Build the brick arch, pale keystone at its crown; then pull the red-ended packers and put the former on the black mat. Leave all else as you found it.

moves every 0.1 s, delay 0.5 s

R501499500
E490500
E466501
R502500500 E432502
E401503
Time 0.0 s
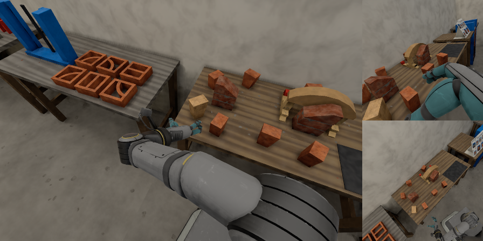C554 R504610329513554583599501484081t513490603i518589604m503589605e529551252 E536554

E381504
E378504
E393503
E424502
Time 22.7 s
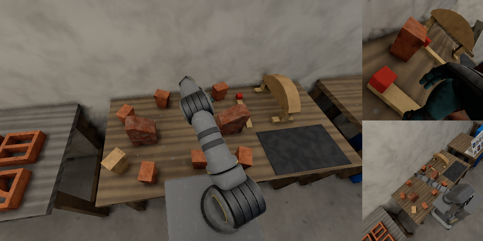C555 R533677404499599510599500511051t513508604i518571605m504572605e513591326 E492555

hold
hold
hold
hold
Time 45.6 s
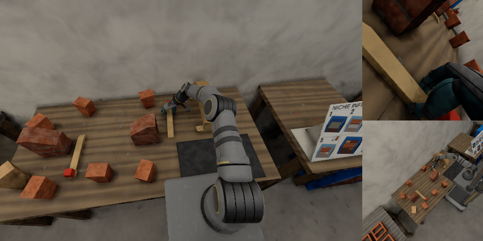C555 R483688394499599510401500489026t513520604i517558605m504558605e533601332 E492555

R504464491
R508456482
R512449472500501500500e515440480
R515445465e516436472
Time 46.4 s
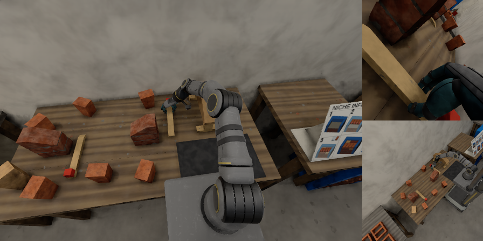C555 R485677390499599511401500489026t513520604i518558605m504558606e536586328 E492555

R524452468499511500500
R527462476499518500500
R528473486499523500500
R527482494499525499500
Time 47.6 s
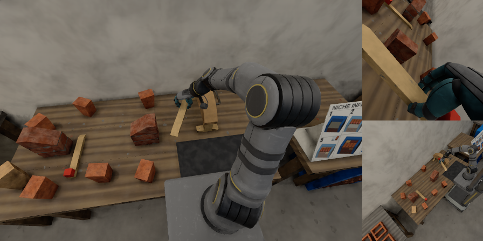C555 R506639368504599510406500534026t513520604i518558605m504558606e542549293 E492555

R524496504500527500500
R524495505500527500500
R524495505500526500500
R525495505500526500500
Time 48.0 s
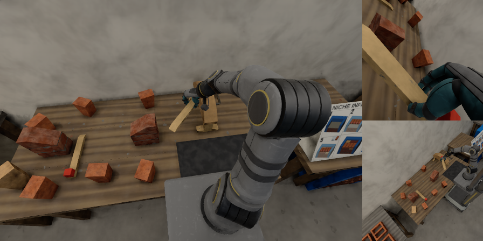C555 R513638369507599508418501557026t513520604i518558605m504558606e541547289 E492555

R524496505499526499500
R524496505500526499500
R524495505500527500500
R525495505500527500500
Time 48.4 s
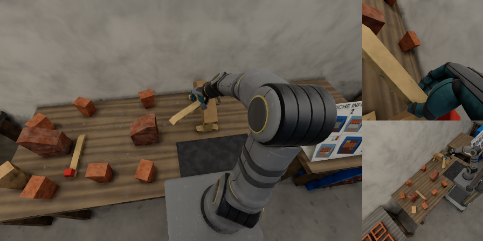C555 R521637371509599505438501579026t513520604i518558605m504558606e539546285 E492555

R525495505500527500500
R525495505500527500500
R525496505500527500500
R525496505500527500500
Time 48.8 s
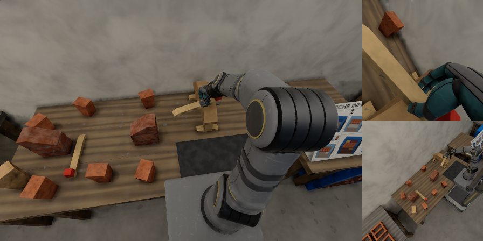C555 R530635372511599502467502594026t513520604i518558605m504558606e537545282 E492555

R525496505500527499500
R525495505500527499500
R525495505500527500500
R525495505500527500500
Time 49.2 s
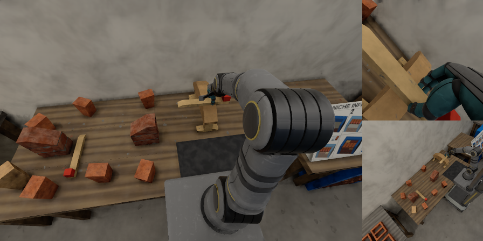C555 R537634374510599498497502600026t513519604i518558605m504558606e536545282 E492555

R525496505500526500500
R525496505500526500500
R525496505500526500500
R525496504499526500500
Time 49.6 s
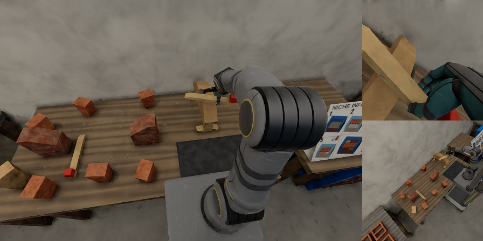C555 R545633375509599495527503596026t513519604i518558605m504558606e535545284 E492555

R525496504499526500500
R525496504500527500500
R525496505500527500500
R525496505500526499500
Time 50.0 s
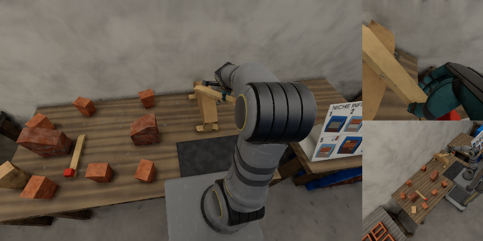C555 R552632376507599493551503586026t513519604i518558605m504558606e534546287 E492555

R524496505500526500500
R524495504500526500500
R524496504500526500500
R523496504499524500500t504533487i499478492m500487495
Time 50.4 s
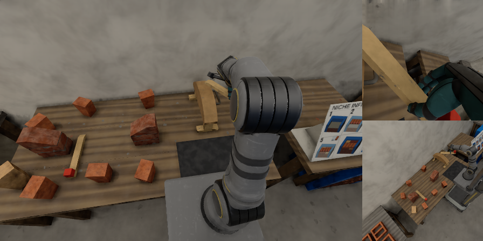C555 R560630377504599490574504567026t513519604i518558605m504558606e533548292 E492555

R520497503499521500500
R515497503500516500500
R509498501500510500500
R505499501
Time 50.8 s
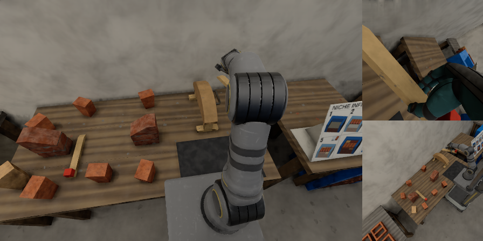C555 R569629379501599489592504539026t513519604i518558605m504558606e533552300 E492555

hold
hold
hold
hold
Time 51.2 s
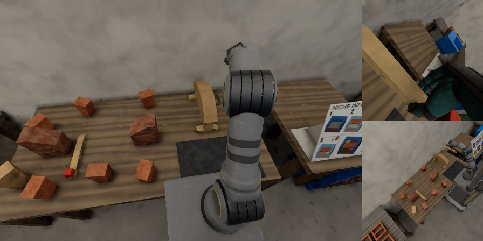C555 R575628380498599489598504517026t513519604i517558605m504558606e533556306 E492555

B499503500
B498510500
R499499499 B497518500
B496525500
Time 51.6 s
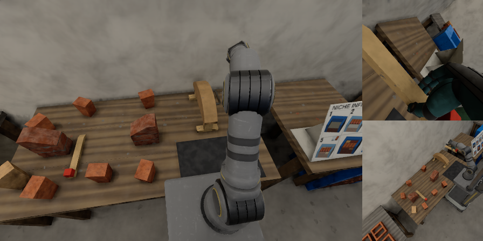C555 R576628380498599489599504515026t513519604i517558605m504558606e534556306 E492555

B494531500
B493538500
B492544500
B491549500
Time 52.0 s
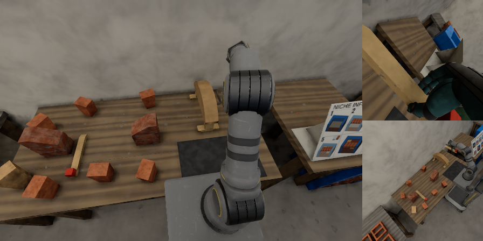C555 R576628380498599489599504515026t513519604i517558605m504558606e534556306 E492555

B490554500
B489559500
B488563500
B488566500
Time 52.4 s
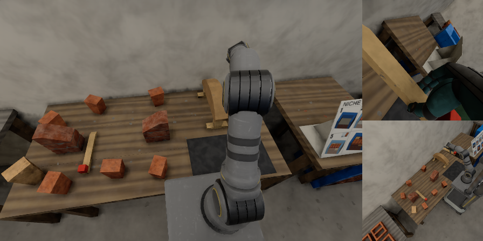C555 R576628380498599489599504515026t513519604i517558605m504558606e533556306 E492555

B488569500
B487570500
B487571500
B487571500
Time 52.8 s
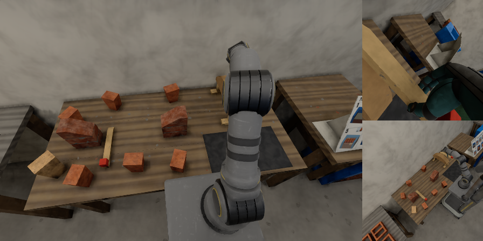C555 R576628380498599489599504515026t513519604i517558605m504558606e533556306 E492555

B487571500
B487570500
B488567500
B488564500
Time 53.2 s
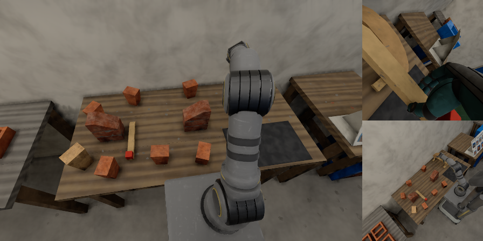C555 R576628380498599489599504515026t513519604i517558605m504558606e534556306 E492555

B489561500
B489557501
B490552501
B491547500
